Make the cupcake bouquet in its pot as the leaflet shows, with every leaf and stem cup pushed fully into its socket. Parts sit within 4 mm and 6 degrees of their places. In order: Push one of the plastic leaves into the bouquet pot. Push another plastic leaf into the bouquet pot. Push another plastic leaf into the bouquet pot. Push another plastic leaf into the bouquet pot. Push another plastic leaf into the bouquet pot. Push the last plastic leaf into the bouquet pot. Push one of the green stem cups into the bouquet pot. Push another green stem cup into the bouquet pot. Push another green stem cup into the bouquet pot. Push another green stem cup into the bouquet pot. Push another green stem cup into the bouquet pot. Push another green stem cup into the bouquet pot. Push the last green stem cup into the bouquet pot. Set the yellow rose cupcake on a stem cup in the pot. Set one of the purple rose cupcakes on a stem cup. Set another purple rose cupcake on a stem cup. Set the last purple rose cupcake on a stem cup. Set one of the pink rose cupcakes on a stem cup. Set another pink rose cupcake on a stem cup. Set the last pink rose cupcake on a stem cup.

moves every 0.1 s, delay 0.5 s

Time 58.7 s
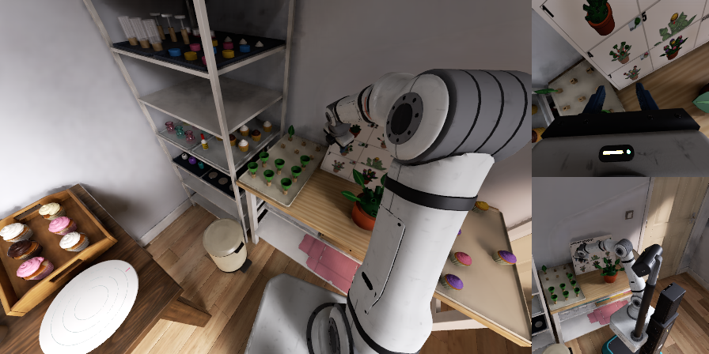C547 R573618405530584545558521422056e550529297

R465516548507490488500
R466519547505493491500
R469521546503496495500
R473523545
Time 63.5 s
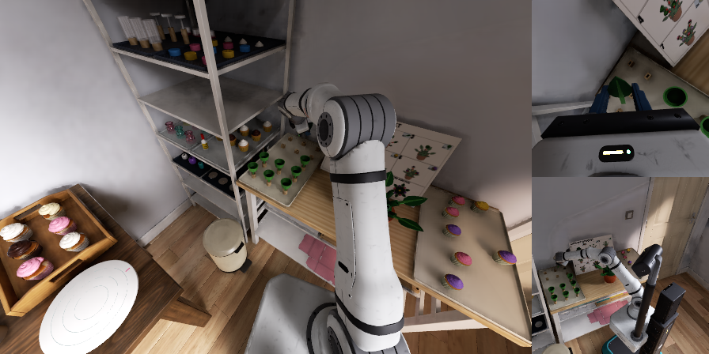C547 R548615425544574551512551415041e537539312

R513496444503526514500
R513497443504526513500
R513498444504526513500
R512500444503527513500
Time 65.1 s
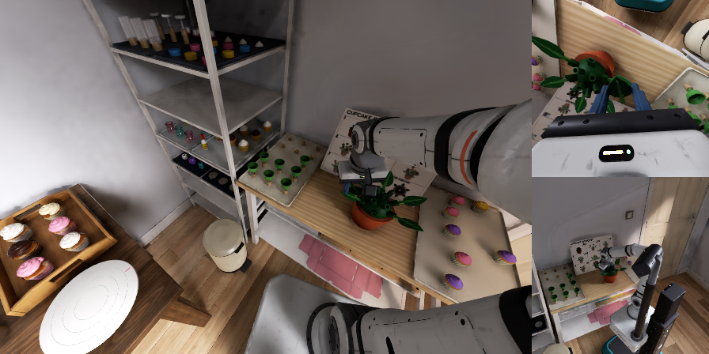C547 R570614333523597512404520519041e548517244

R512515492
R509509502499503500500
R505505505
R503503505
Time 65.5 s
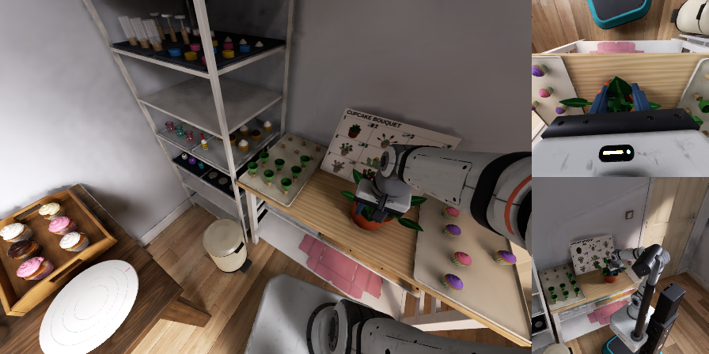C547 R577620317514599507416508554041e544518236

R502501503
R502500502
hold
hold
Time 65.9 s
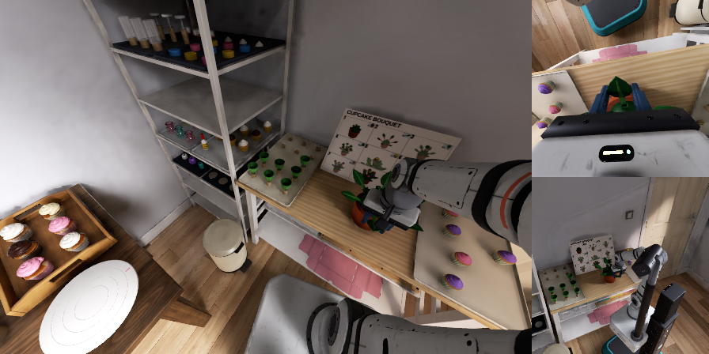C547 R580625316512599505420507560041e544517240

hold
R501501501501499501500
R502502503
R502503503
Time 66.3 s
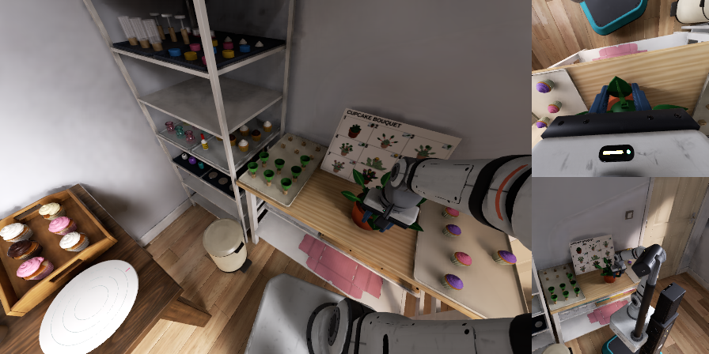C547 R581625317512599505420507560041e545517242

R502503504
R503503505
R504503506
R503502504
hold
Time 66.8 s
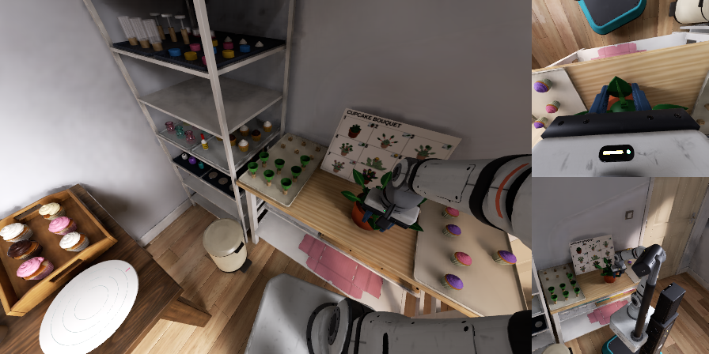C547 R582626318511599506420506559041e546517243

R500500500
hold
hold
R502502503
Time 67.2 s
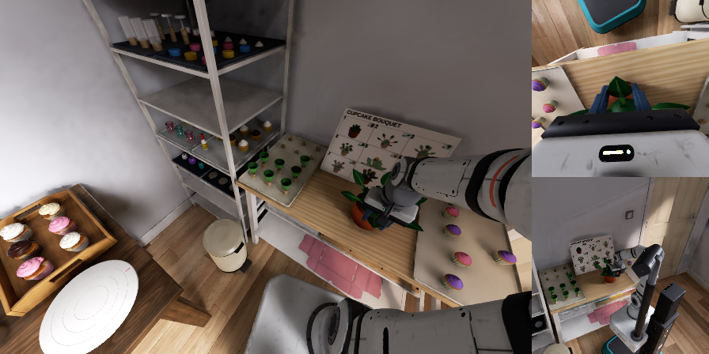C547 R583627320511599505420506559041e547517247

R504503505
R505504506
R504503504
R502502503
R502501503501500500514
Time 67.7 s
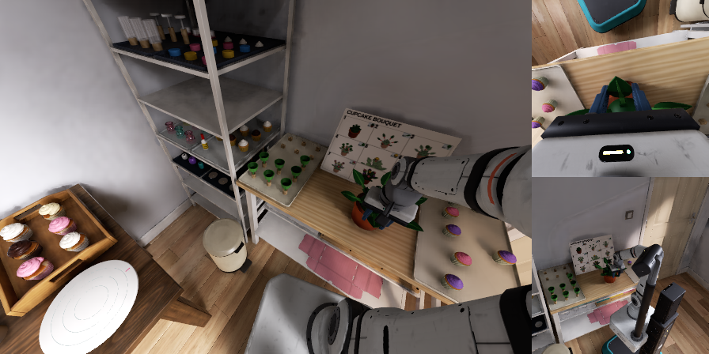C547 R583627320511599506420506559041e547517247

R501501502501499500511
hold
hold
hold
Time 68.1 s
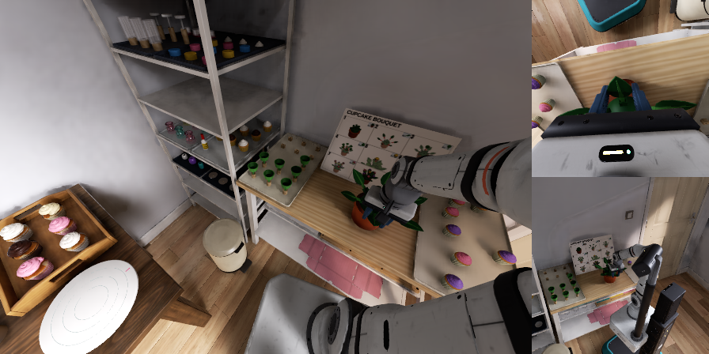C547 R585629322511599505420506559041e549517250

hold
hold
R499488499
R497477500
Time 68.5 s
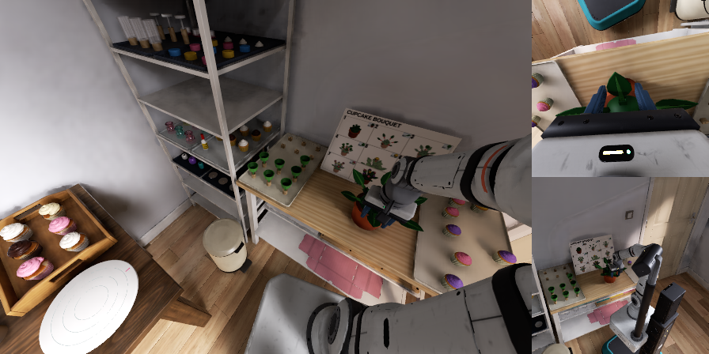C547 R585630323511599506419505559052e549517251

R488470507
R477470518499500500512
R466476530
R459484538501498500500
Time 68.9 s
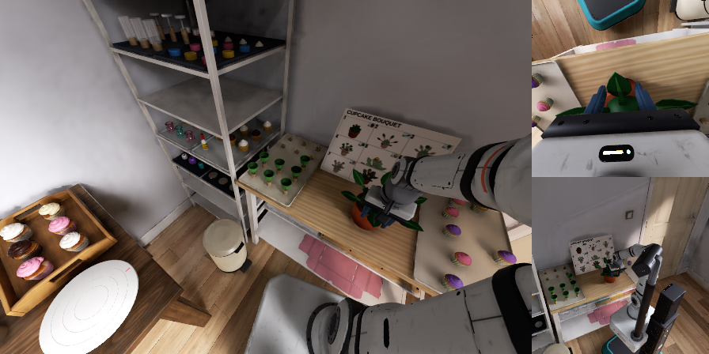C547 R585628323511599506419505559052e548517249

R456492541502495500500
R456495542503493500500
R456497543504491500500
R456498543504491500500
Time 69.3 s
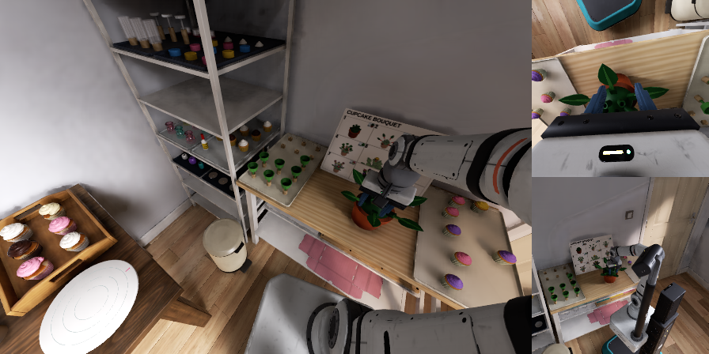C547 R576615330512599506419506559058e547517246

R456499543504491500500
R456500544504490500500
R456501545504490500500
R456502545504491499500
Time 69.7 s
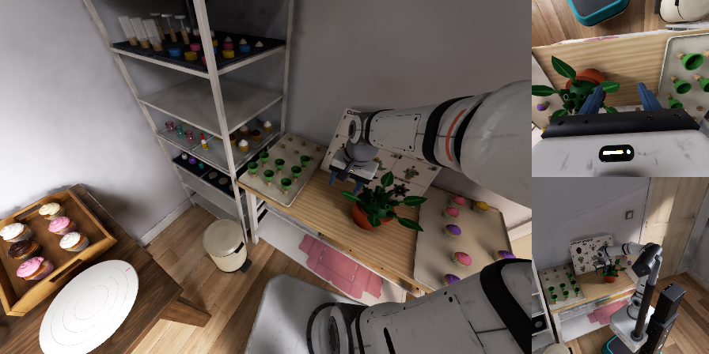C547 R559613345512599510415505553064e549517253

R456504544505491499500
R456505544505490500500
R456507545504490500500
R456509546504491499500
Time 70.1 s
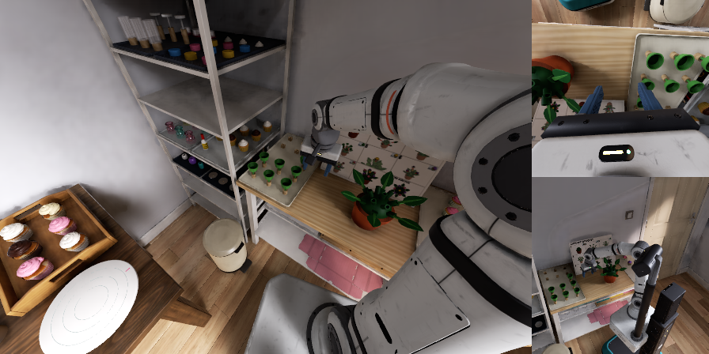C547 R537612365511598517408504539064e546519270

R458513546504490499500
R461517545505490500500
R466524543505490500500
R473530540505490499500
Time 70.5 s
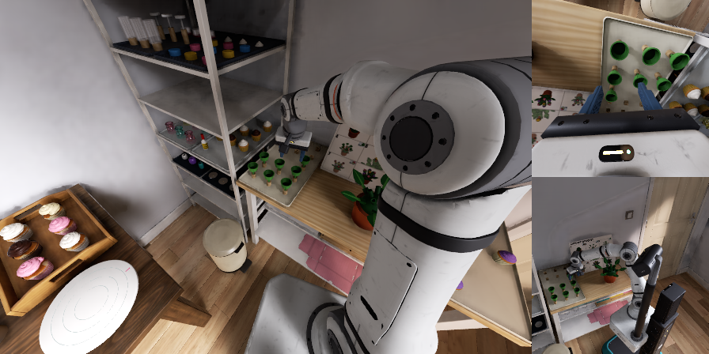C547 R518614384510597524404503526064e538524286

R483533531503492499500
R491532522502496500500
R497526514
R499520508501499500500
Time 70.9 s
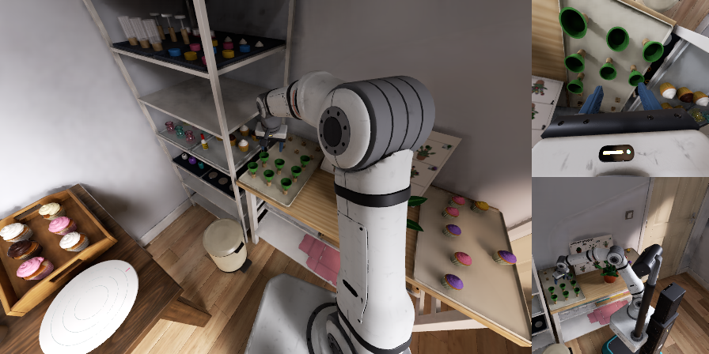C547 R501621402507595531401503513064e529534302

R500511504
hold
hold
hold
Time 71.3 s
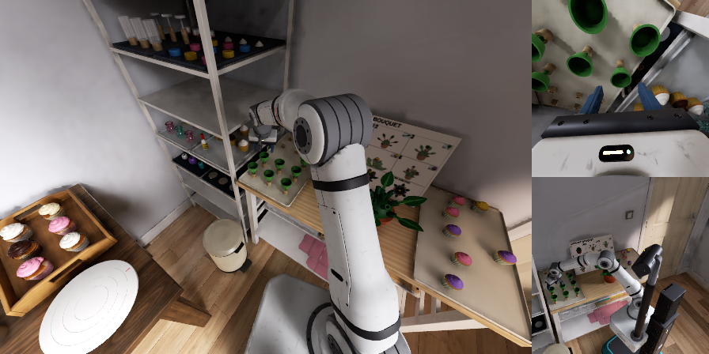C547 R495634412506594534400504506064e525542313

R501507503
R501514505
R501517506
R500514505500500500460
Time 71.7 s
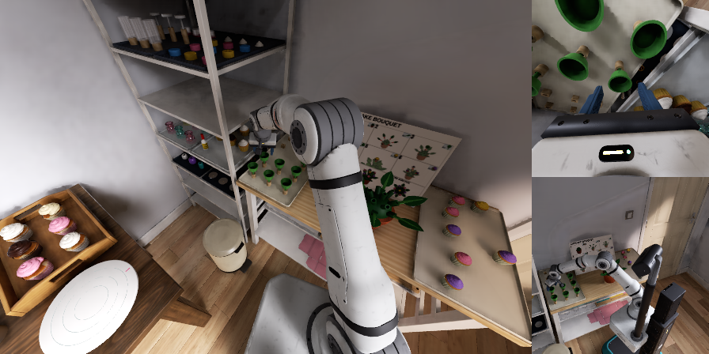C547 R495637413505594534400504505064e525544314

R500508503501500500460
R500504501501500500460
R500501500500500500460
R500501500500500500490
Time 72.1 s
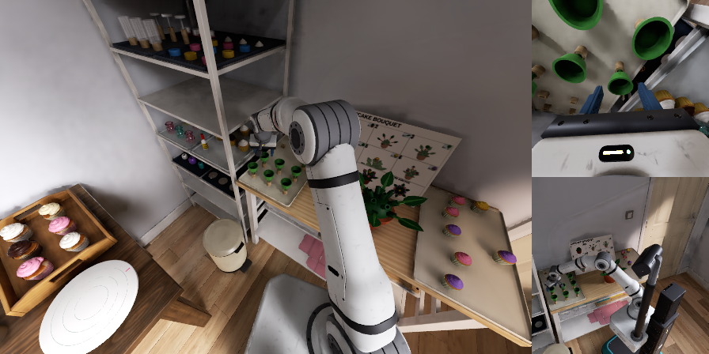C547 R496642415505594534400504505064e524546317

R500501500500500500490
R500501500500500500490
hold
hold
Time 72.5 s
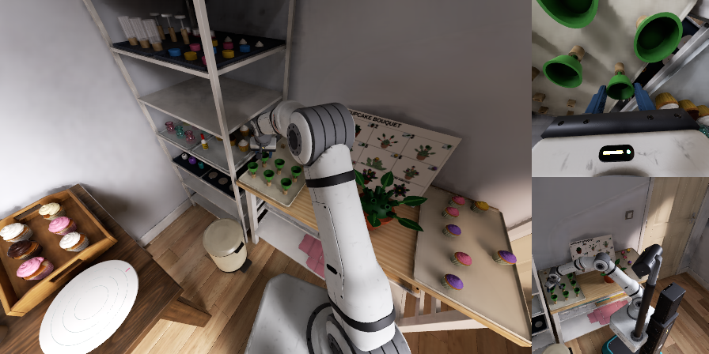C547 R495644416505593535400504505049e524548318

hold
R500490500
R501478499
R503465497500501500500
R507459494500502500500
R521457485499505500500
R535457476499509500500
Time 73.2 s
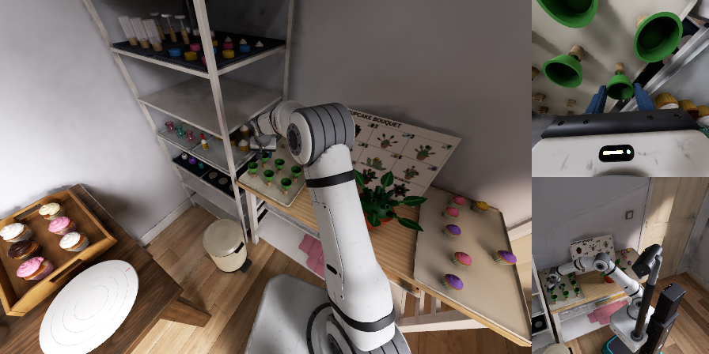C547 R496643416505593535400504505049e524547317

R543461470500511500500
R544467467500512500500
R547471466500512500500
R548473465499511500500
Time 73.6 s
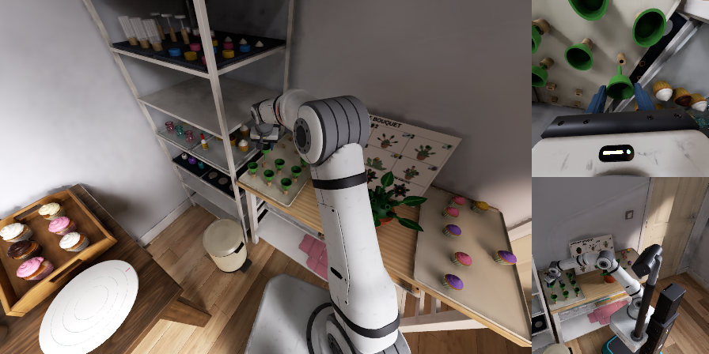C547 R500626412507594535400504509049e528540310

R548476463499511499500
R549478463499511499500
R550480462499511500500
R551481462500511500500
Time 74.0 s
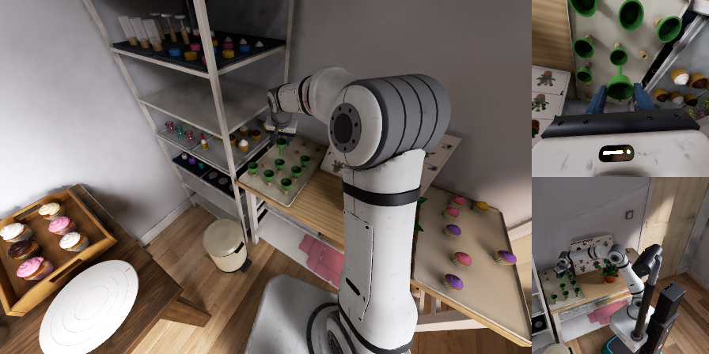C547 R519611400512593534403503525049e537528294

R551483462500511499500
R551485463499511499500
R551487463499511500500
R552488463499511500500
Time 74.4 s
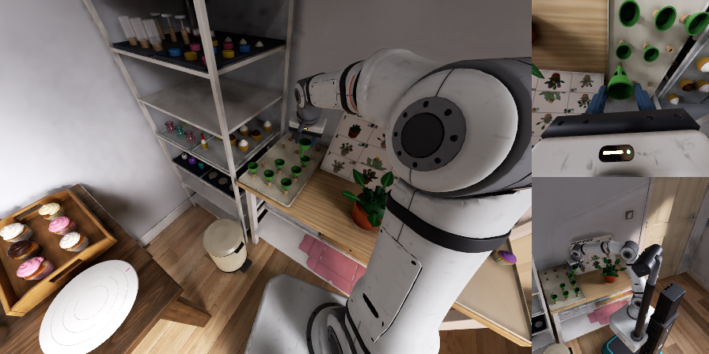C547 R541601384517594531409503540049e545521277

R552490461500511499500
R552494461500511499500
R552499461499512499500
R550504463499513499500
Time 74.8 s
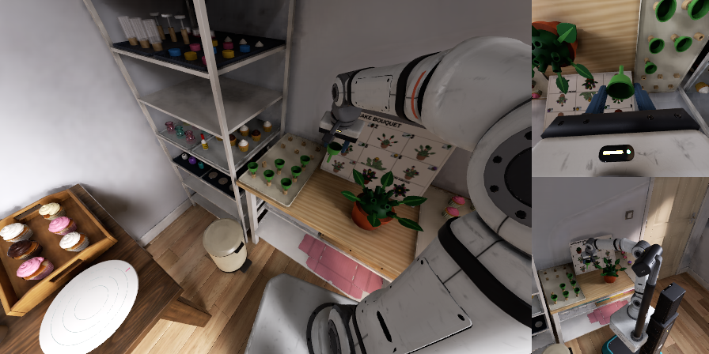C547 R563595369521594528416503554049e549517261

R541512470499510499500
R530517478500507500500
R517518489
R507516497
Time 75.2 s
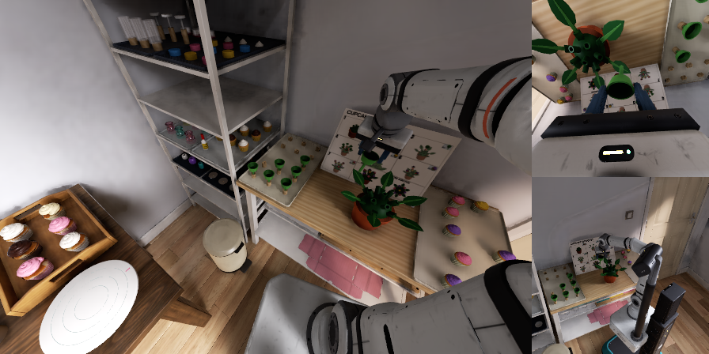C547 R585592353526594524426503567049e549517250

R502511500
R500506500
R500502500
hold
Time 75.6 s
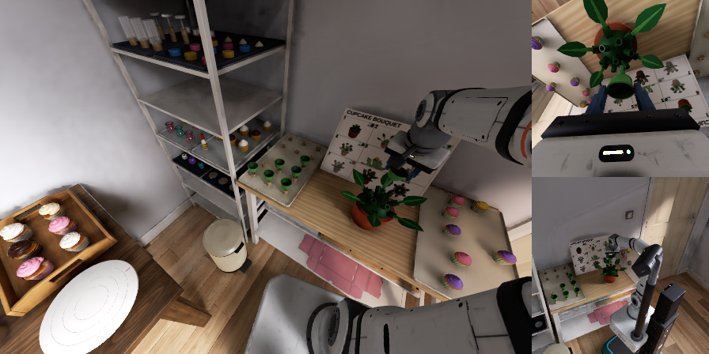C547 R599598343528594521434503575049e548517248

hold
R500500500498500498500
R500499499496500497500
R501499500496500497500
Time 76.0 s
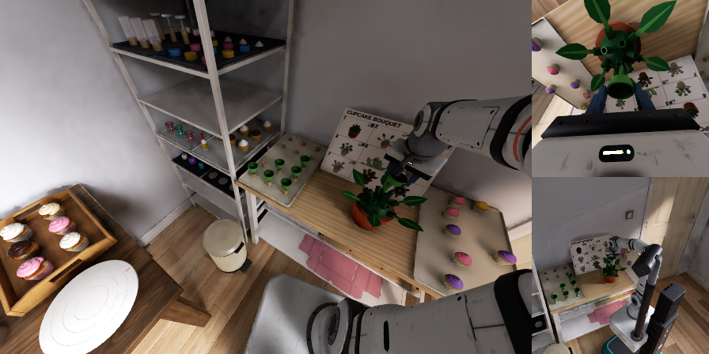C547 R599601343528594521434503575049e549517250

R501500500497501498500
R500500500
R500500500499500499500
hold
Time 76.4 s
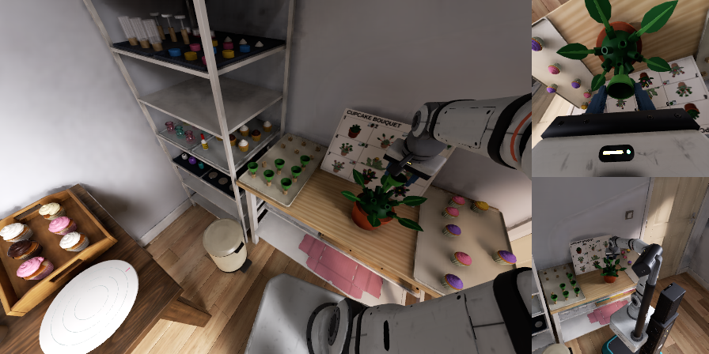C547 R599601343530594518434507575049e549517250

hold
R500502499
R500504499500500501500
R500504500
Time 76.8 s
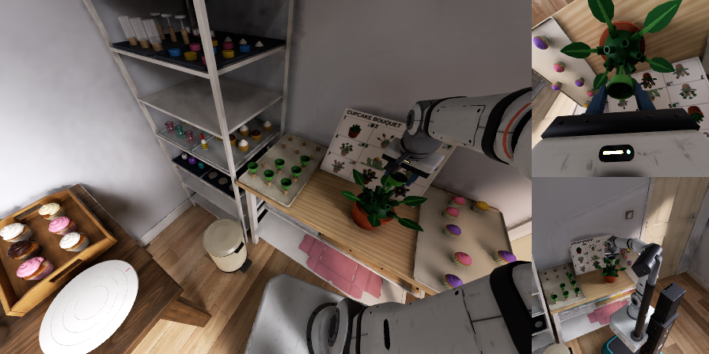C547 R599601343532593515435510575049e549517251

R500504500
R500506500
R500508500
hold
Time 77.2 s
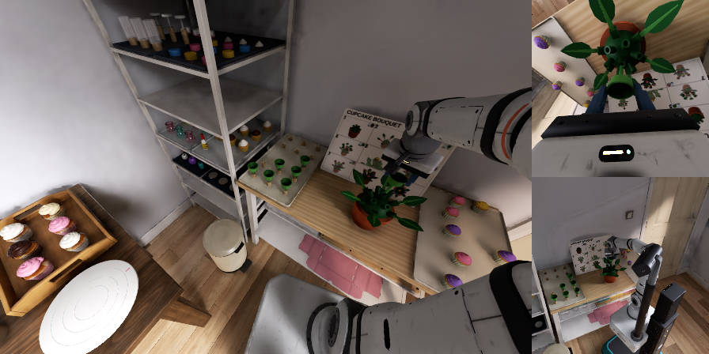C547 R600602343532593515435511575049e549517252

hold
R499500500
hold
R500501500
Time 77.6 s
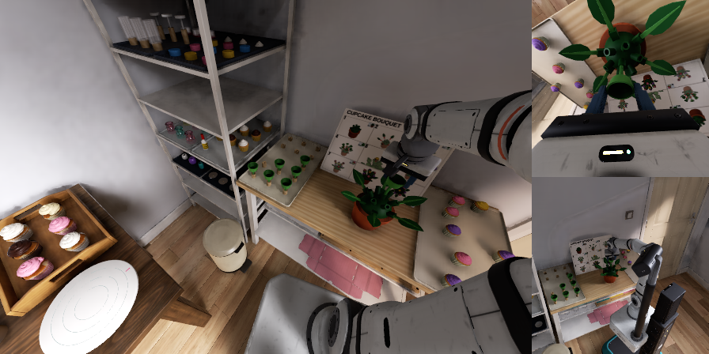C547 R600605343532594515435510575049e550517253

R500505500
R500510500
R500510500
R500507500
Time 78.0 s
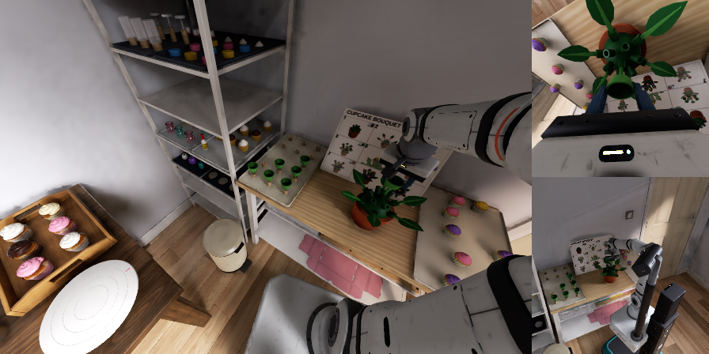C547 R599605343532593515435510575049e550517253

R500505500
R500504500500500500514
R500502500500500500509
hold
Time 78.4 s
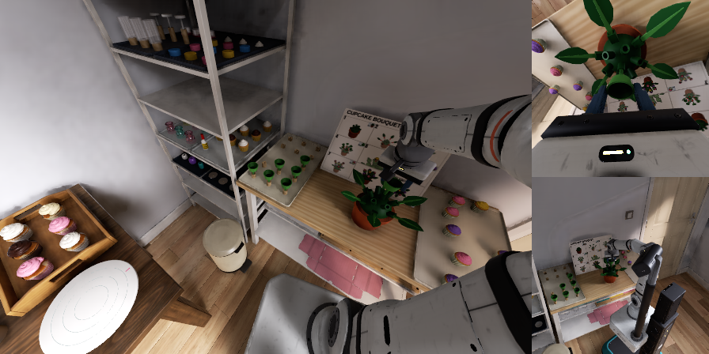C547 R599608343532594515435510575049e550517254

hold
hold
hold
R500498499
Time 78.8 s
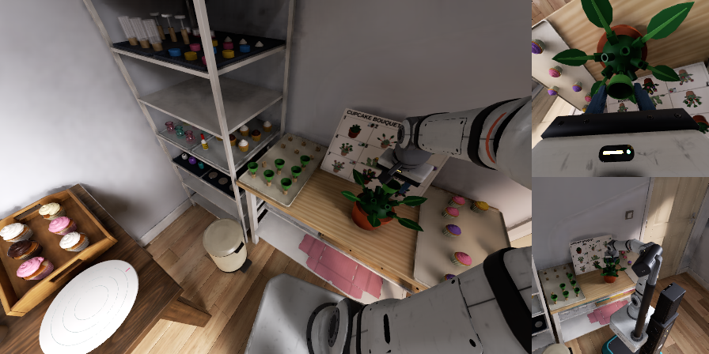C547 R599610343532593515435510575058e551517255

R497489498
R491479498
R478477505
R465482514501500500506
R456493524
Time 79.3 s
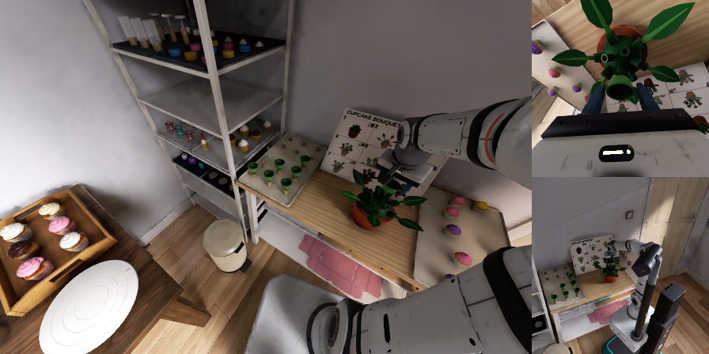C547 R599610343532594515435510575058e551517255

R451504530501499501500
R450512534
R450515535
R450515536501500502500
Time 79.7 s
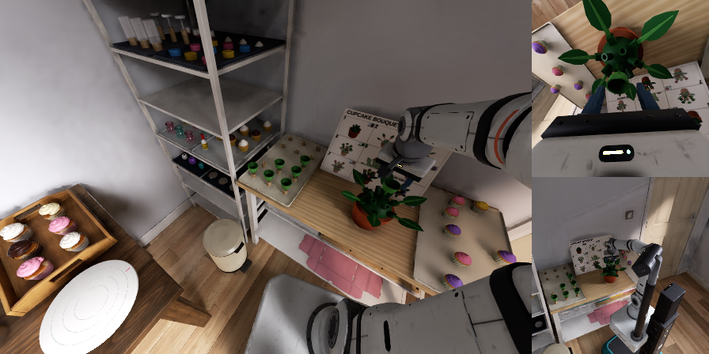C547 R593602344532593515435510575058e549517251

R450516536
R450517535502499502500
R451518535
R452519536
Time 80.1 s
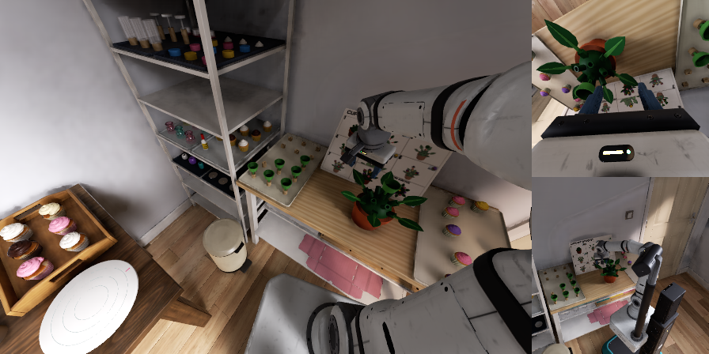C547 R572604357532593516434509575064e549517261

R452520537501500501500
R452521537
R453522536501499501500
R455524536502499502500
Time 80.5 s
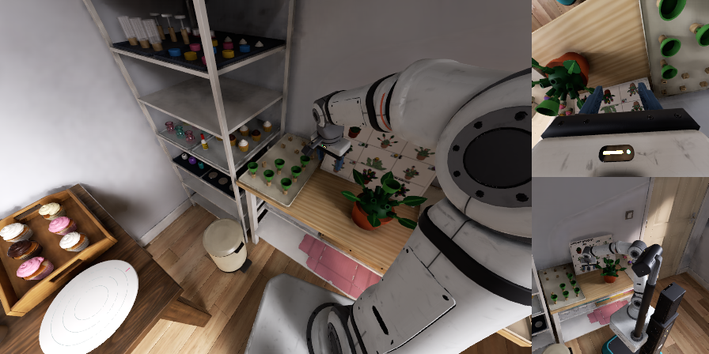C547 R552610369531594518434508575064e546519272

R459525535
R469526529
R480527523501499501500
R493524514
